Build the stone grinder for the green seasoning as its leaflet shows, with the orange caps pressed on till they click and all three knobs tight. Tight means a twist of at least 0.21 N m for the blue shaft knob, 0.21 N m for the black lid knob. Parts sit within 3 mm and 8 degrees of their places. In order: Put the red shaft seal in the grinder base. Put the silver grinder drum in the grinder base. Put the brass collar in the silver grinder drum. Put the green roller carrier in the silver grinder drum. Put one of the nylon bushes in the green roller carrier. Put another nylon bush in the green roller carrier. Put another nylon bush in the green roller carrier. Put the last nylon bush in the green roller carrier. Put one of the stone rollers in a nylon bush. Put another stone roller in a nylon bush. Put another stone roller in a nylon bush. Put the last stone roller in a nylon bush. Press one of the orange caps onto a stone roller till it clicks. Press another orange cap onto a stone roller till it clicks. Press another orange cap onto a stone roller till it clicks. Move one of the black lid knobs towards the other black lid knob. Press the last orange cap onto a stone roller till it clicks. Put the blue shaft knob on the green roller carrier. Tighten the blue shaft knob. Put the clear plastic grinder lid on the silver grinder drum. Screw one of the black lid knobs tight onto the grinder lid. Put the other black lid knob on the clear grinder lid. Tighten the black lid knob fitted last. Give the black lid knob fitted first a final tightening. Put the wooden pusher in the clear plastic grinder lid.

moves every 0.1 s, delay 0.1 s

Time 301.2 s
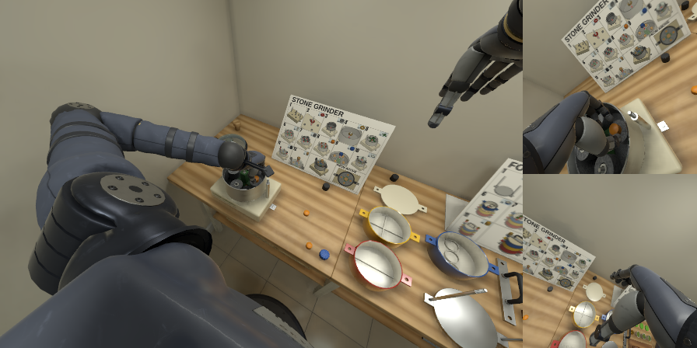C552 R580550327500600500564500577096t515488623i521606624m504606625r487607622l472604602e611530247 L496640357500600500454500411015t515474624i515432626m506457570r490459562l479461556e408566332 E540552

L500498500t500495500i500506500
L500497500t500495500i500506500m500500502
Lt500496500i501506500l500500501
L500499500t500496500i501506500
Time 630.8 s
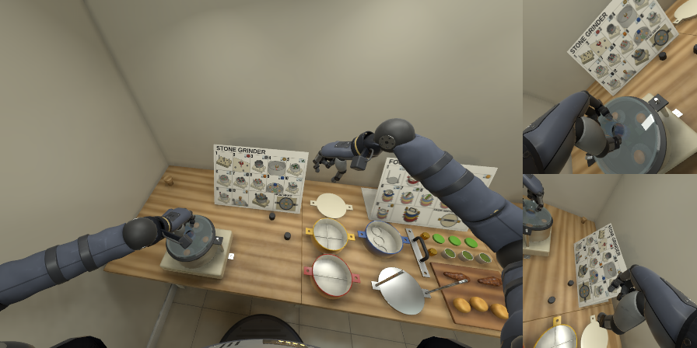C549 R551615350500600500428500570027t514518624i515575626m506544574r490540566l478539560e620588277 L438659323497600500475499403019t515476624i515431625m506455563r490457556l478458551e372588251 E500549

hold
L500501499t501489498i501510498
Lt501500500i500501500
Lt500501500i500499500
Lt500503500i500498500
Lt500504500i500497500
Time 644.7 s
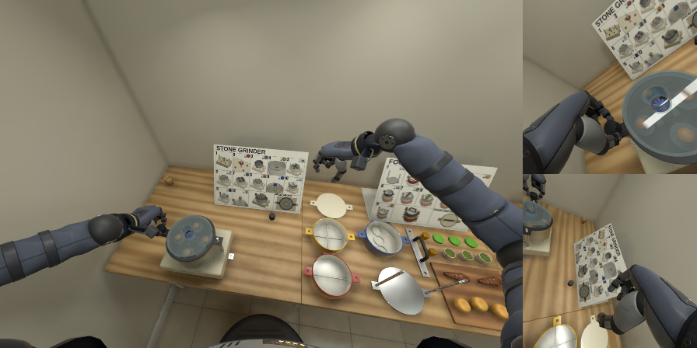C549 R551615350500600500428500570027t514518624i515575626m506544574r490540566l478539560e620588278 L413661326501600499489499401011t516472624i516436625m507455563r490457556l478458551e366573247 E500549

L500500500
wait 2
L499501500
L499503500
L500504500
L500503500
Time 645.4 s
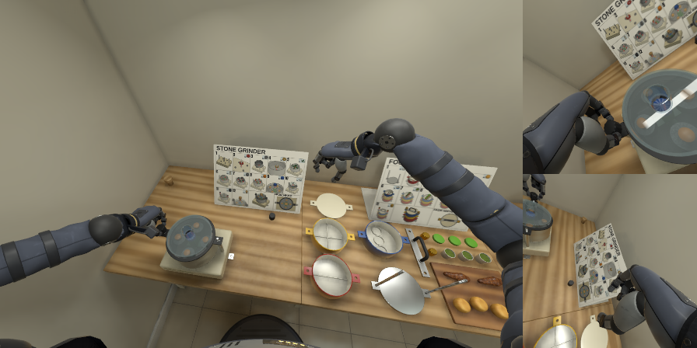C549 R551615350500600500428500570027t514518624i515575626m506544574r490540566l478539560e620588278 L412661326501600499489499401011t516472624i516436625m507455563r490457556l478458551e366574248 E500549

L500503500
L500503500
L501503499
L500503499
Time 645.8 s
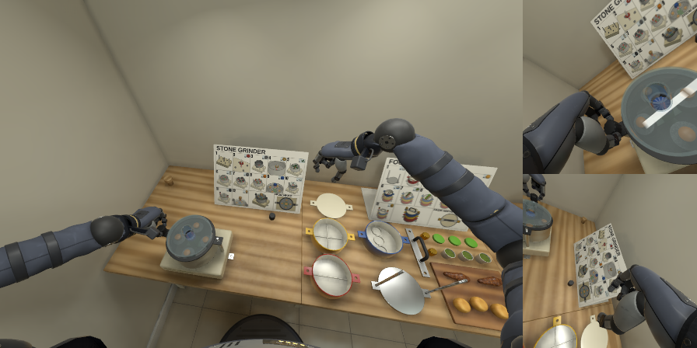C549 R551615350500600500428500570027t514518624i515575626m506544574r490540566l478539560e620588278 L412663326501600499489499401011t516472624i516436625m507455563r490457556l478458551e366575248 E500549

L500503500
L500503500
L500503500
L500503500
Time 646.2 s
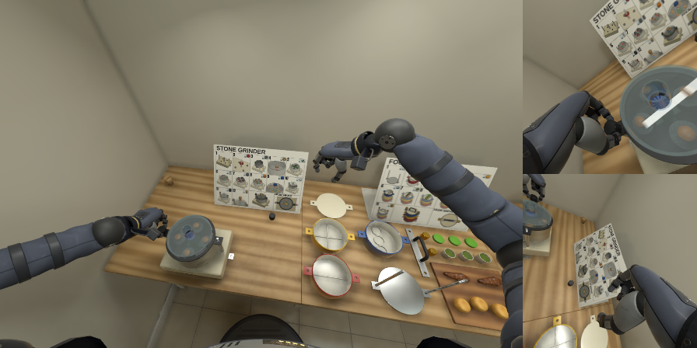C549 R551615350500600500428500570027t514518624i515575626m506544574r490540566l478539560e620588278 L412664326501600499489499401011t516472624i516436625m507455563r490457556l478458551e367576248 E500549

L500500500
hold
L500500500
hold
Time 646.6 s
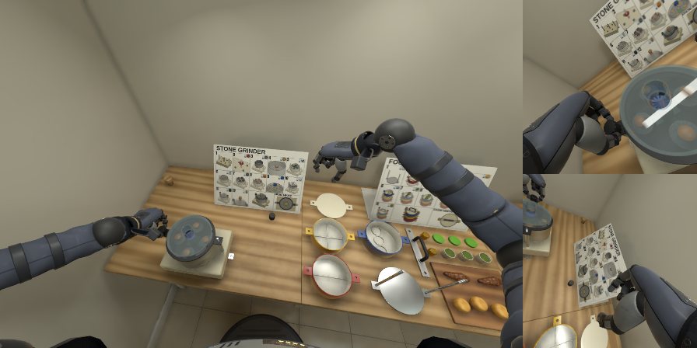C549 R551615350500600500428500570027t514518624i515575626m506544574r490540566l478539560e620588278 L412664326501600499489499401011t516472624i516436625m507455563r490457556l478458551e367576248 E500549

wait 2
Lt501488497i502511497
Lt500499499i500501499m500500502r500500501l500500501
Lt500505500i500495500m500500503r500501502l500501502
Li499496500r500501503
Lt501503500m500500502l501501502
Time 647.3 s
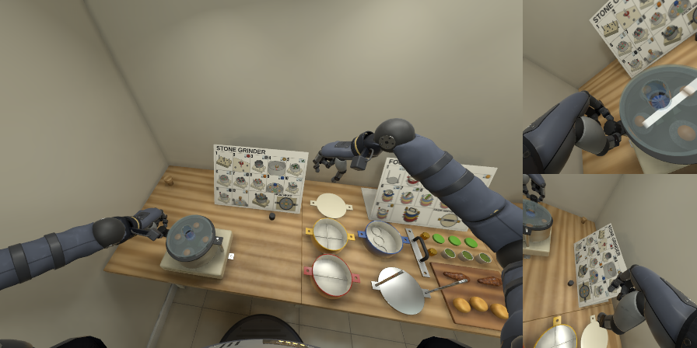C549 R551615350500600500428500570027t514518624i515575626m506544574r490540566l478539560e620588278 L412664326501600499489499401014t516474624i516434625m507455565r490457557l478459552e367576248 E500549

Lt502501500i499499500m500500502r500500502
Ll501500502
Lt501497500i500503500m500500502r500500501
Lt500491499i501509499r500500501l500500501
Lt500486497i502515497
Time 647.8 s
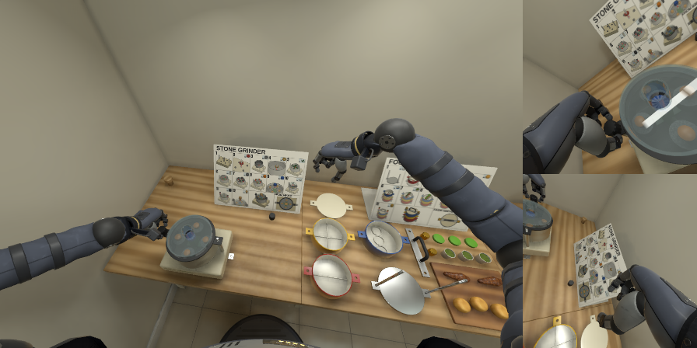C549 R551615350500600500428500570027t514518624i515575626m506544574r490540566l478539560e620588278 L412664326501600499489499401016t518475624i515433625m507456568r490458560l479460555e367576248 E500549

Lt500485497i502515497m500500501r500500501
Lt496487497l500500501
Li503514496
Lt495486497i504514496
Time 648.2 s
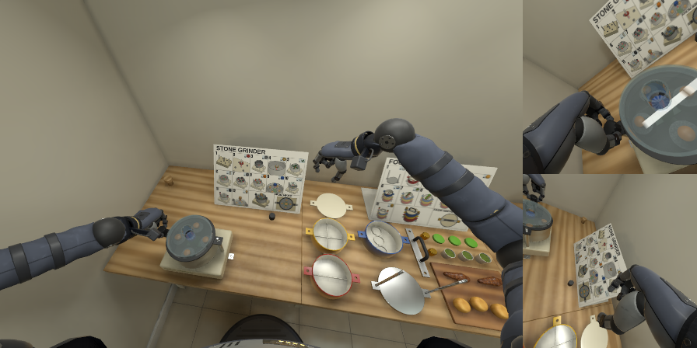C549 R551615350500600500428500570027t514518624i515575626m506544574r490540566l478539560e620588278 L413664326501600499489499401011t517471624i515436626m507456569r490458561l478460556e366576248 E500549

Li505514495
Lt496484496i504515495m500500501
Lt497483497i503515496
Lt498482497i502515496r500500501
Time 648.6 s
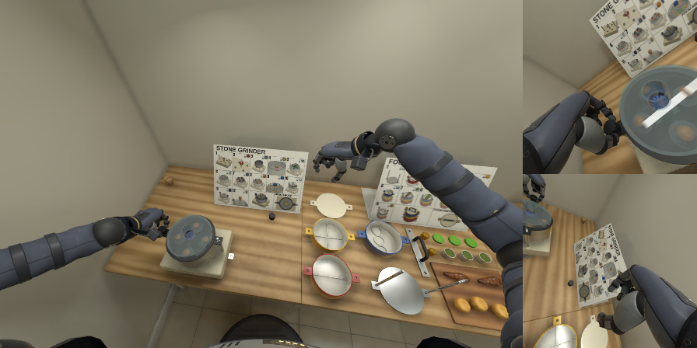C549 R551615350500600500428500570027t514518624i515575626m506544574r490540566l478539560e620588278 L413664326501600499489499401010t511472625i521438625m507456569r490458562l478460556e366576248 E500549

Lt500482497
Lt502482497i498514496
Lt496498500i504499500
Lt494500500i505496500
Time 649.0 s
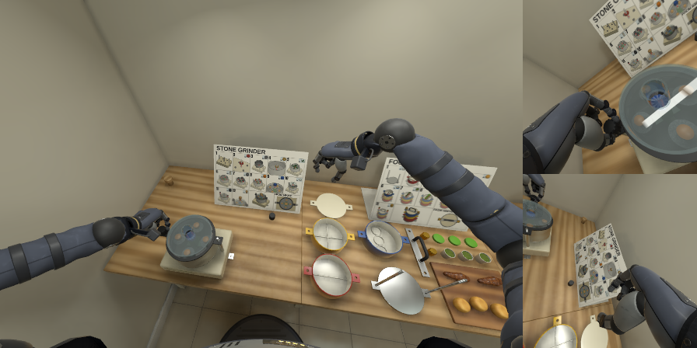C549 R551615350500600500428500570027t514518624i515575626m506544574r490540566l478539560e620588278 L412664326501600499490499401004t504468625i528443625m507456570r490458562l478460556e366576248 E500549

Lt497501499i503494500
Lt504505499i497492500
Lt512507499i489492500
Lt517507500i485494500
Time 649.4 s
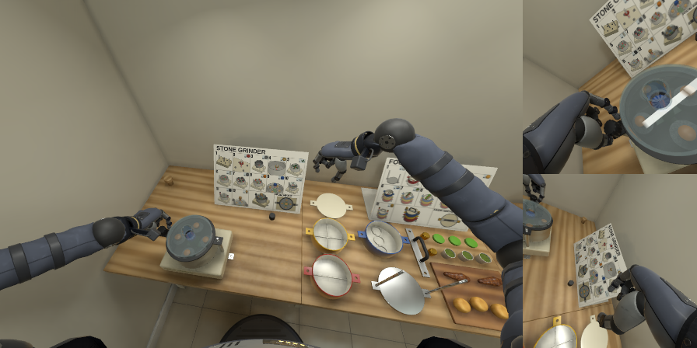C549 R551615350500600500428500570027t514518624i515575626m506544574r490540566l478539560e620588277 L412664326501600499489499401009t500470624i531437625m507456570r490458562l478460556e367576248 E500549

Lt514502500i488498500
Lt507495499i494505499
Lt502488498i499512498
Lt501485497i502516497
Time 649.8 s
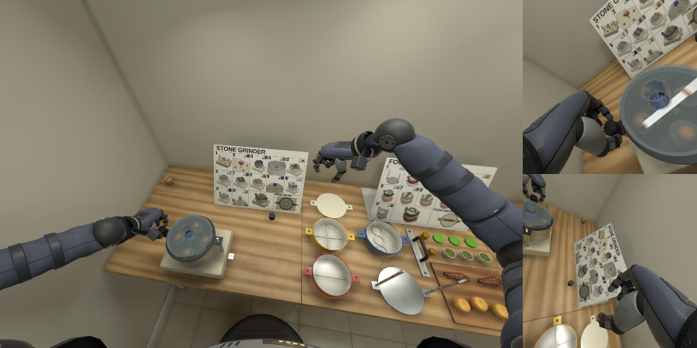C549 R551615350500600500428500570027t514518624i515575626m506544574r490540566l478539560e620588278 L412664326501600499489499401015t517474624i515433625m507456570r490458562l478460556e367576248 E500549

Lt497487497
Li503514496
Lt496487497i504514496
Lt496486497
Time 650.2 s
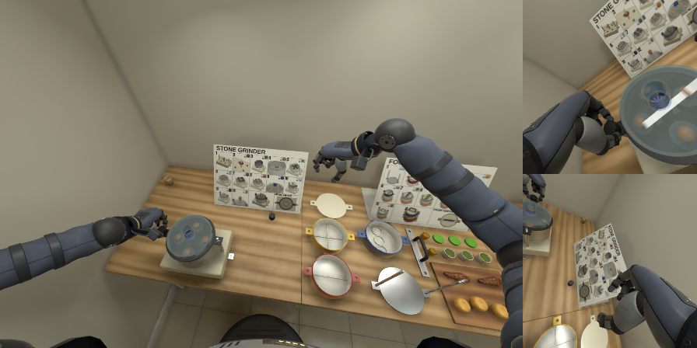C549 R551615350500600500428500570027t514518624i515575626m506544574r490540566l478539560e619588278 L413664326501600499489499401011t516472624i516436626m507456570r490458562l478460556e366576248 E500549

Lt496484497i504514496
Lt497483497i504514496
Lt498482497i503515496
Lt499482497i501515496
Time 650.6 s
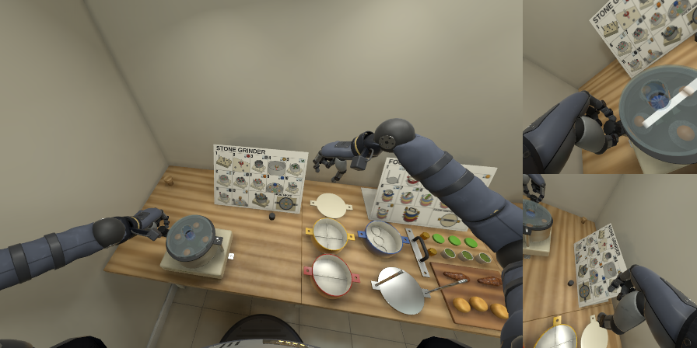C549 R551615350500600500428500570027t514518624i515575626m506544574r490540566l478539560e619588278 L412664326501600499490499401008t508471625i524439626m507456570r490458562l478460556e366576248 E500549

hold
Lt496497500i503500500
Lt495499500i505497500
Lt496500499i504496500
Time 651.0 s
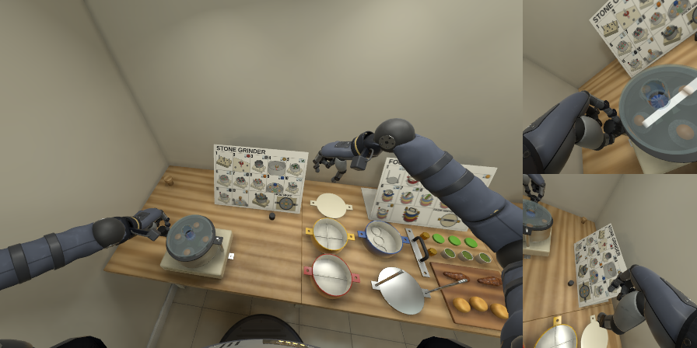C549 R551615350500600500428500570027t514518624i515575626m506544574r490540566l478539560e620588278 L412664326501600499490499401004t502468625i528443625m507456570r490458562l478460556e366576248 E500549

Lt501503499i499494500
Lt509506500i492492500
Lt515507500i486493500
Lt516505500i486495500
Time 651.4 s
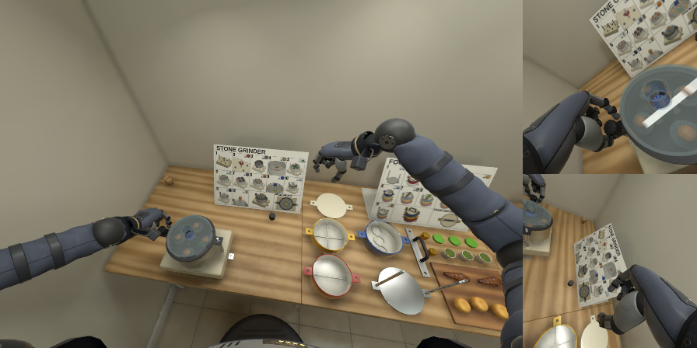C549 R551615350500600500428500570027t514518624i515575626m506544574r490540566l478539560e620588277 L412664326501600499489499401011t502472625i528436625m507456570r490458562l478460556e367576248 E500549

Lt510498499i492502499
Lt504491498i498509498
Lt501485497i502515497
Lt497486497i502515497
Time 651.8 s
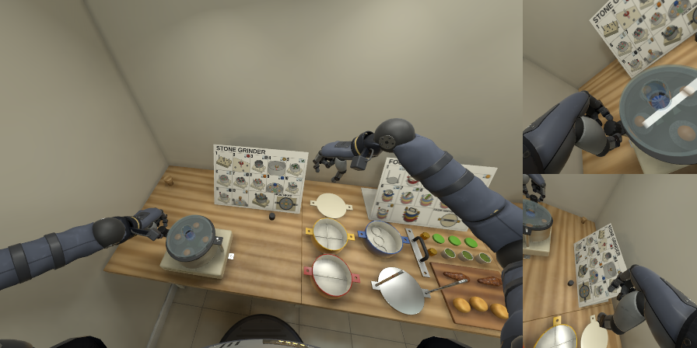C549 R551615350500600500428500570027t514518624i515575626m506544574r490540566l478539560e620588278 L412664326501600499489499401012t517473624i515435625m507456570r490458562l478460556e367576248 E500549

hold
Li503514496
Lt497486497i504514496
Lt496485497i504514496
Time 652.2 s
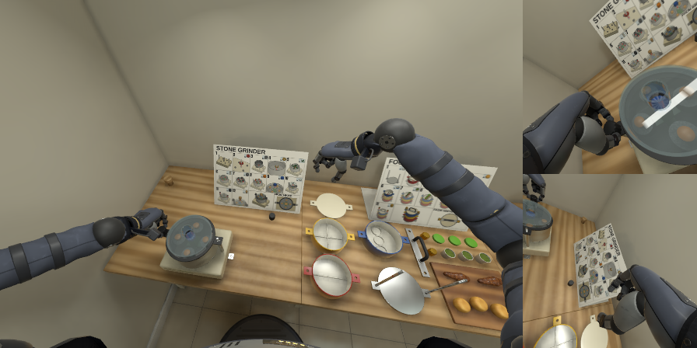C549 R551615350500600500428500570027t514518624i515575626m506544574r490540566l478539560e619588278 L413664326501600499489499401011t515472624i516436625m507456570r490458562l478460556e366576248 E500549

Lt496483497i504514496
Lt497482497i503515496
Lt499482497i502515496
L499501501t501482497i500514496
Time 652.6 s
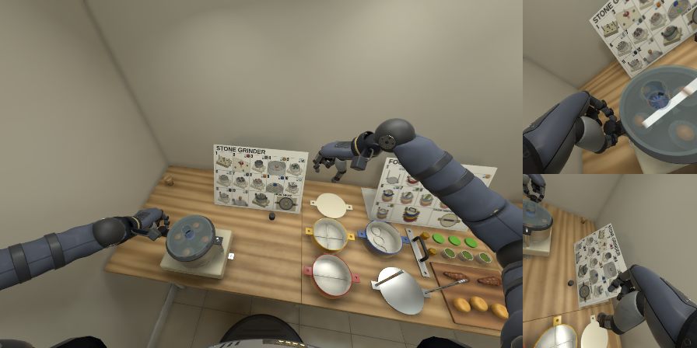C549 R551615350500600500428500570027t514518624i515575626m506544574r490540566l478539560e619588278 L413664326501600499490499401007t507470625i524440626m507456570r490458562l478460556e366576248 E500549

Lt496496500i504501500
Lt496498500i505498500
Lt495500499i505497500
Lt499502499i502495500
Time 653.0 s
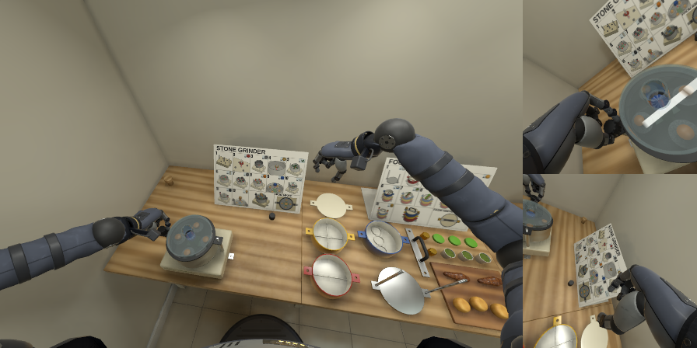C549 R551615350500600500428500570027t514518624i515575626m506544574r490540566l478539560e620588278 L412664326501600499490499401005t501469625i530441625m507456570r490458562l478460556e367576248 E500549

Lt506505499i495493500
Lt513507500i487492500
Lt516506500i484494500
Lt512501500i489499500
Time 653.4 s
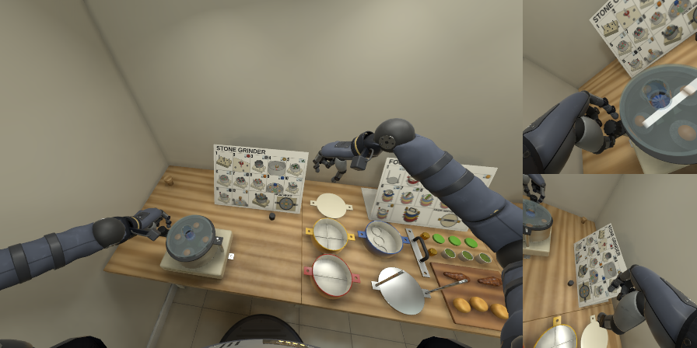C549 R551615350500600500428500570027t514518624i515575626m506544574r490540566l478539560e620588278 L412665326501600499489499401014t506473624i525434626m507456570r490458562l478460556e367576248 E500549

Lt506494499i496507499
Lt502487497i501514497
Lt501485497i502516497
Lt497486497i502514496
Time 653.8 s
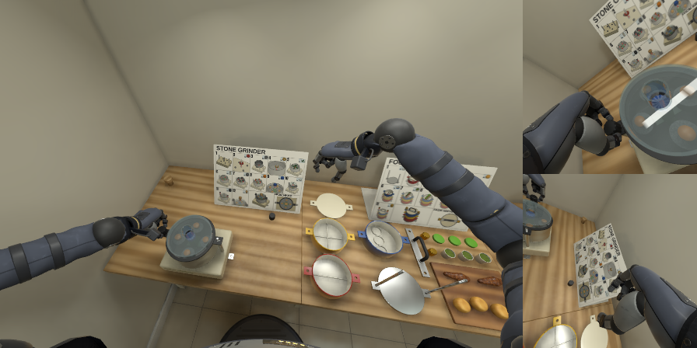C549 R551615350500600500428500570027t514518624i515575626m506544574r490540566l478539560e620588278 L412664326501600499489499401012t517473624i515435625m507456570r490458562l478460556e367576248 E500549

Li503514496
Lt496486496i504514495
Lt496485496i504514495
Lt496484497i504515496
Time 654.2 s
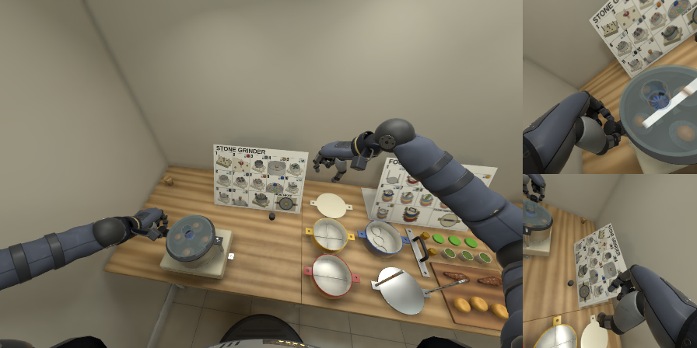C549 R551615350500600500428500570027t514518624i515575626m506544574r490540566l478539560e619588278 L413664326501600499489499401011t513472624i518436625m507456570r490458562l478460556e366576248 E500549

Lt498483497i504515496
Lt499482497i503515496
Lt501482497i501515496
Lt502482497
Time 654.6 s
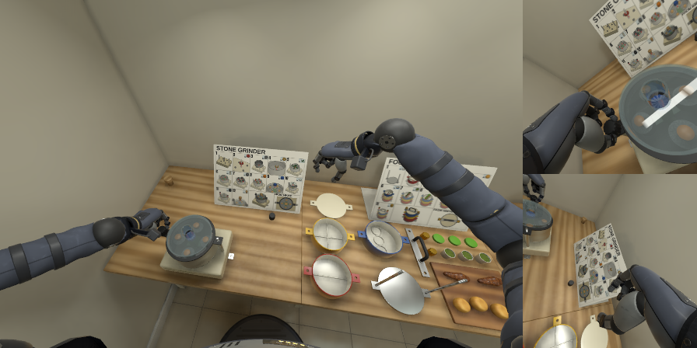C549 R551615350500600500428500570027t514518624i515575626m506544574r490540566l478539560e619588278 L412664326501600499490499401007t506470625i525440625m507456570r490458562l478460556e366576248 E500549

Lt496497500i503500500
Lt495500500i504496500
Lt497502500i503495500
Lt502504499i498493500
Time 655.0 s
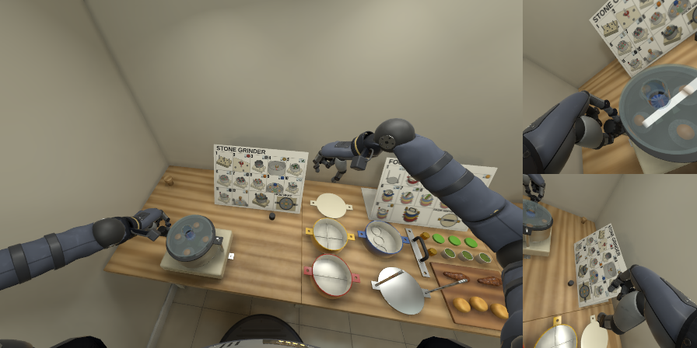C549 R551615350500600500428500570027t514518624i515575626m506544574r490540566l478539560e620588278 L412664326501600499490499401005t500468625i530442625m507456570r490458562l478460556e366576248 E500549

Lt511507499i491492500
Lt516507500i485493500
Lt515503500i487497500
Lt508497499i493504499
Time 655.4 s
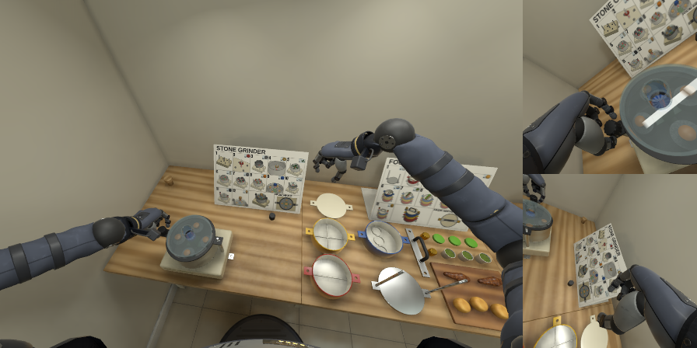C549 R551615350500600500428500570027t514518624i515575626m506544574r490540566l478539560e620588278 L412664326501600499489499401016t509475624i522432625m507456570r490458562l478460556e367576248 E500549

Lt503489498i499511498
Lt501485497i502515497
Lt497486497i502514497
hold
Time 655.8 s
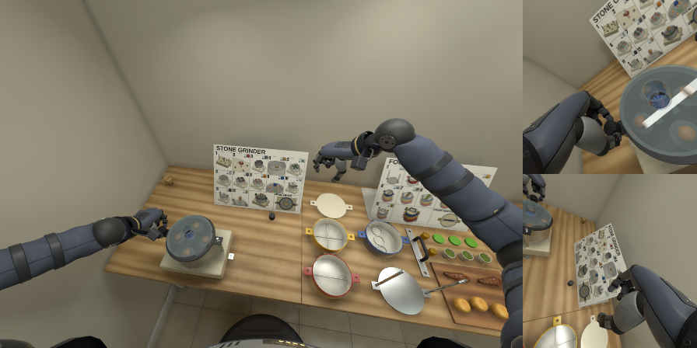C549 R551615350500600500428500570027t514518624i515575626m506544574r490540566l478539560e620588278 L412664326501600499489499401012t517472624i515435625m507456570r490458562l478460556e367576248 E500549

Lt496486497i503514496
Lt496486497i504515496
Lt496484497i505515496
L499501500t497483497i505515496
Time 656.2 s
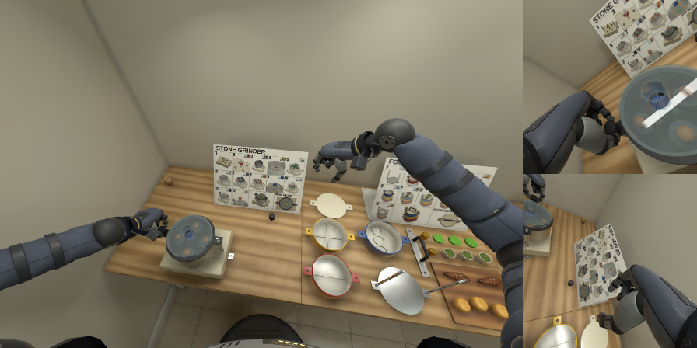C549 R551615350500600500428500570027t514518624i515575626m506544574r490540566l478539560e619588278 L413664326501600499489499401011t513472625i517436625m507456570r490458562l478460556e366576248 E500549

Lt498482497i503515496
Lt500482497i501515496
Lt502482497
Lt497496500i504501500
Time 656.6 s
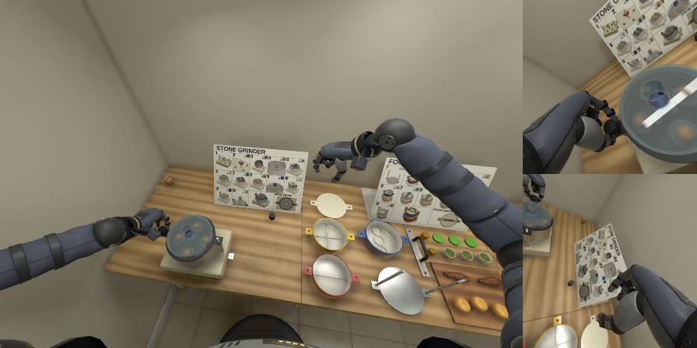C549 R551615350500600500428500570027t514518624i515575626m506544574r490540566l478539560e619588278 L413664326501600499490499401006t505469625i526441625m507456570r490458562l478460556e366576248 E500549

Lt496499500i505498500
Lt496500499i505496500
Lt500503499i501494500
Lt507506500i493492500
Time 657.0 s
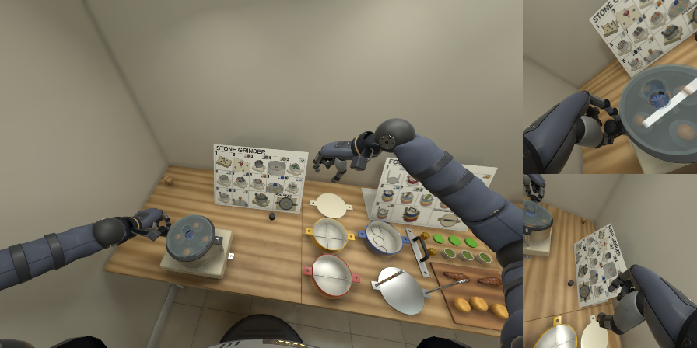C549 R551615350500600500428500570027t514518624i515575626m506544574r490540566l478539560e620588278 L412665326501600499490499401006t500469625i531441625m507456570r490458562l478460556e367576248 E500549

Lt514507500i486492500
Lt516505500i485495500
Lt511500499i490501499
Lt505492499i497508499
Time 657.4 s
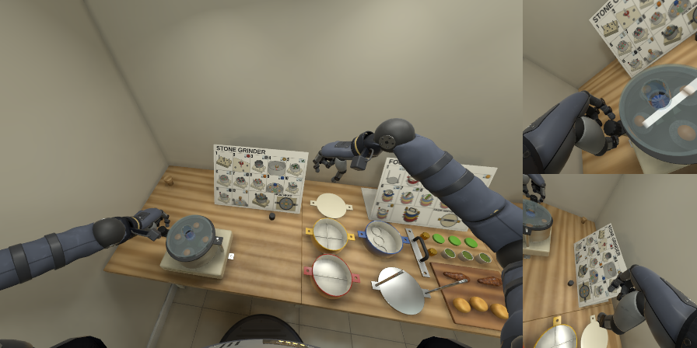C549 R551615350500600500428500570027t514518624i515575626m506544574r490540566l478539560e620588278 L412665326501600499489499401017t512475625i519431626m507456570r490458562l478460556e367576248 E500549

Lt501486497i501514497
Lt500485497i502515497
Lt497487497
Li503514496
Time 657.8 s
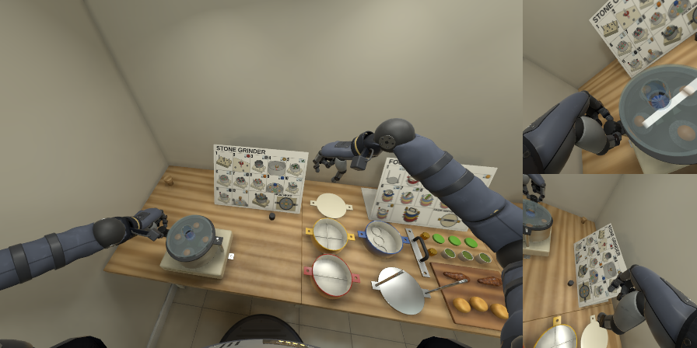C549 R551615350500600500428500570027t514518624i515575626m506544574r490540566l478539560e620588278 L413665326501600499489499401011t517472624i515435625m507456570r490458562l478460556e367576248 E500549

Lt496486497i504515496
Lt496485496i505515495
Lt496484496i505515495
Lt497483497i504515496
